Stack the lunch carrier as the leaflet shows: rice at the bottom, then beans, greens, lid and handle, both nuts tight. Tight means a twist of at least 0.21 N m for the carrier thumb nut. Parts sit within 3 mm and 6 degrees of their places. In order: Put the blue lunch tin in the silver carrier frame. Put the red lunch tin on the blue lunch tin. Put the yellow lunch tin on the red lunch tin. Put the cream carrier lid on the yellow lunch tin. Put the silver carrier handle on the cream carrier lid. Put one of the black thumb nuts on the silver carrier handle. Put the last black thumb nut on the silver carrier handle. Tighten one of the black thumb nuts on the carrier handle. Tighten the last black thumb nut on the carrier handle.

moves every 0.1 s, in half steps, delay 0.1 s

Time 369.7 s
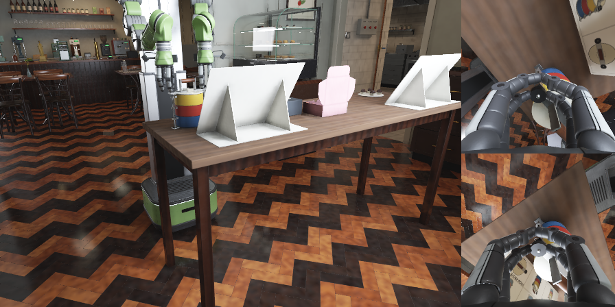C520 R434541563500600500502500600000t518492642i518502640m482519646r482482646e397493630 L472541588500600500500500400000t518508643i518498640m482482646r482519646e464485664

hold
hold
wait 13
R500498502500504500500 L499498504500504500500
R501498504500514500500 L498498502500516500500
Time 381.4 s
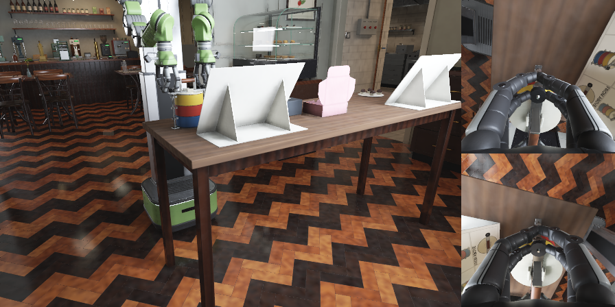C520 R435541560500600500432500573000t518497645i518506645m482519646r482482646e398489628 L472541591500600500568500427000t518502645i518493646m482482646r482519646e464489667

R499496504 L500498502500508500500
R501496504500504500500
L499496504
hold
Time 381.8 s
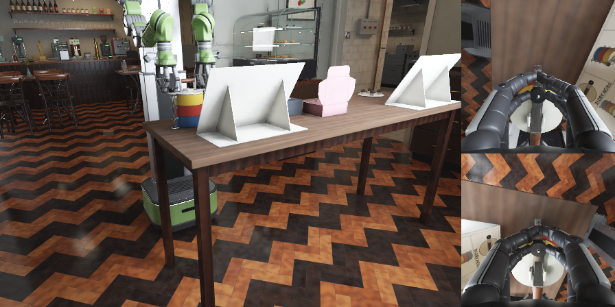C520 R435541560500600500434500575000t518497645i518506645m482519646r482482646e398489628 L472541590500600501566501425000t518502645i518493646m482482646r482519646e464489667

hold
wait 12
R499496504500514498500 L501498504498512500500
R497496507500524498500 L502498502498524500500
R497496507500524500500 L502496502500526500500
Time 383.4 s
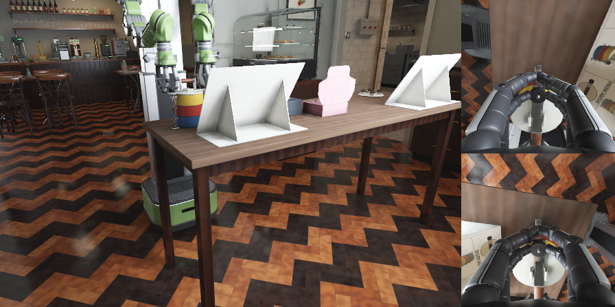C520 R435541560500600500439501579000t518497645i518506645m482519646r482482646e398490628 L472541590500600500561500421000t518502645i518493646m482482646r482519646e464489667

R499496506500520500500 L500496502500520500500
R499496504500514500500 L500498502500514500500
R499496504500510500500
L499498504500506500500
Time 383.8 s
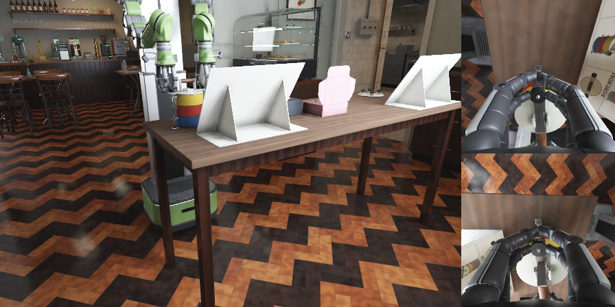C520 R434541561500600500446500584000t518497645i518506645m482519646r482482646e398490628 L472541590500600500553500415000t518502645i518493646m482482646r482519646e464488666

hold
hold
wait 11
L501498504500500500500
hold
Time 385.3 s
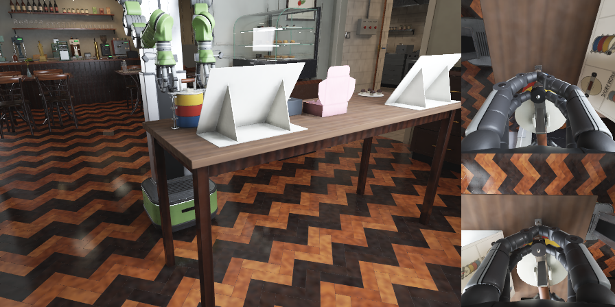C520 R434541561500600500447500584000t518497645i518506645m482519646r482482646e398490628 L472541590500600500554500416000t518502645i518493646m482482646r482519646e464488666

hold
hold
L501498504500500500500
hold
hold
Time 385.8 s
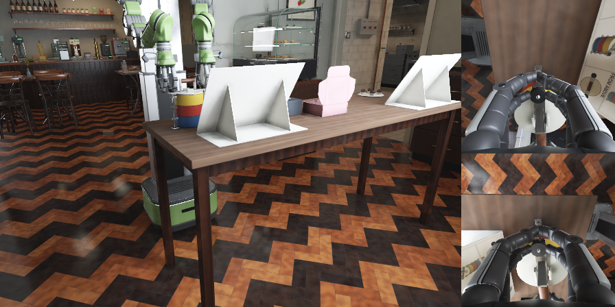C520 R434541561500600500447500585000t518497645i518506645m482519646r482482646e398490628 L472541590500600501555500416000t518502645i518493646m482482646r482519646e464488666

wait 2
Rt500521486i500468479m500465482r500534482 Lt500478486i500533477m500533482r500465481
Rt500504495i500488492m500481492r500518492 Lt500497495i500513491m500518492r500481492
Rt500482501i500513501m500502500r500497500 Lt500518500i500488499m500497499r500502499
Rt500477502i500523502m500509501r500489501 Lt500520501i500478501m500490501r500510501
Rt500479502i500523503m500510501r500488501 Lt500522502m500489501r500511501
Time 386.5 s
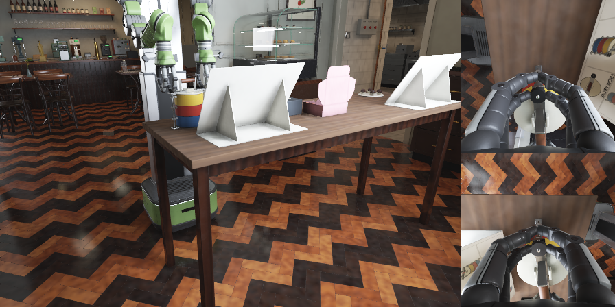C520 R434541560500600500447500585006t518487645i518509644m482522646r482480646e398490628 L473541590501600501555500416006t518512645i518490644m482479645r482521646e464488666

Rm500509500 Li500486502m500491501r500509501
Rm500503500r500497500 Lm500497500r500503500
hold
Lr500499500
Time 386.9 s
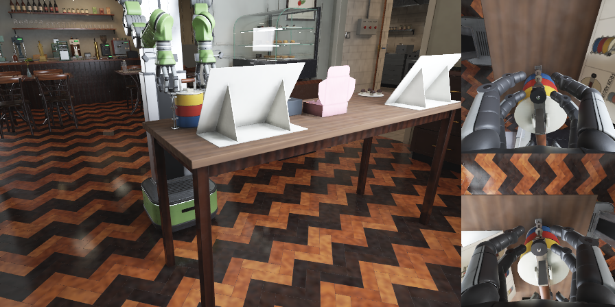C520 R434541561500600500448500585041t518471647i518529647m482530647r482470646e398490628 L473541590500600501554500416042t518529646i518472647m482470646r482529647e464488666

Rm500499500
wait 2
R498464502 L501462504498506502500
R496428499 L504428507
R479406488 L520406518
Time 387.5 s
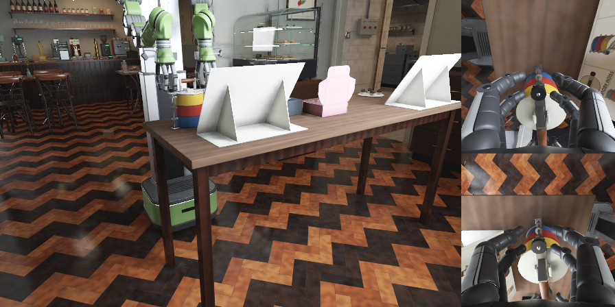C520 R434534560500600499448501585042t518471647i518529647m482529647r482471646e398487628 L473534590500600500552500414042t518529646i518472647m482470646r482529647e464486666

R460410478 L538410533500500500500
R449424470 L551424538
R449446470 L551446538
R465472481 L534472525
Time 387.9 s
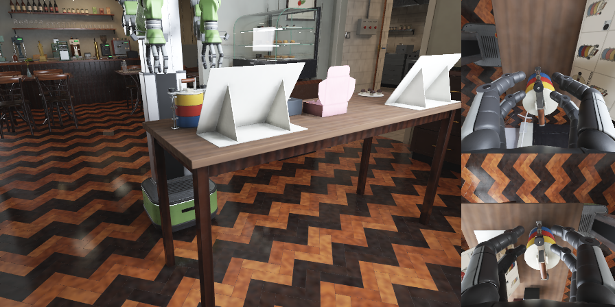C520 R425520555501600500448501585042t518471647i518529647m482529647r482471646e395478623 L482519596500600499552499415042t518529646i518472647m482471646r482529647e468480669

R486488493
L503498503
hold
hold
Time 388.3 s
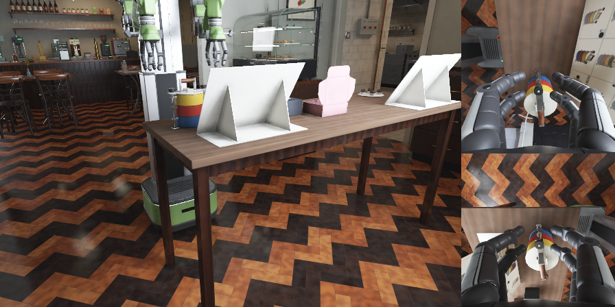C520 R423518553500600500448500585042t518471647i518529647m482529647r482471646e394477622 L484518597499600500552500414042t518529646i518472647m482470646r482529647e469479670

hold
hold
hold
R501498504
hold
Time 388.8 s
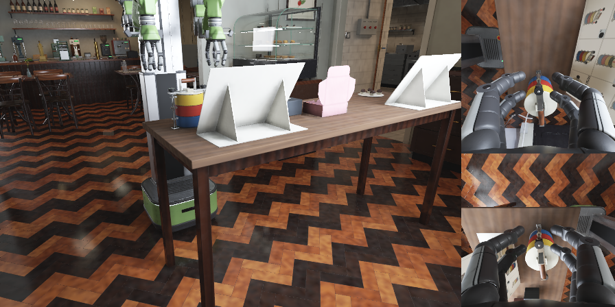C520 R423518554500600500448500585042t518471647i518529647m482529647r482471646e394477623 L484518597500600500552500414042t518529646i518472647m482471646r482529647e469479670

hold
hold
hold
hold
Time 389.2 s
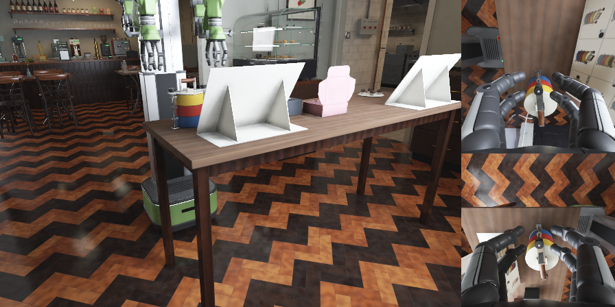C520 R423518554500600500448500585042t518471647i518529647m482529647r482471646e394477623 L484518597500600500552500414042t518529646i518472647m482470646r482529647e469479670

hold
hold
hold
hold
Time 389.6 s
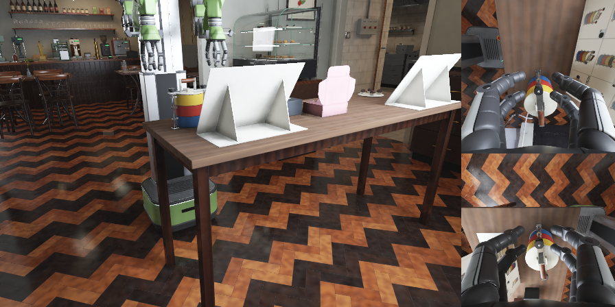C520 R423518554500600500448500585042t518471647i518529647m482529647r482471646e394477623 L484518597500600500552500414042t518529646i518472647m482470646r482529647e469479670

done
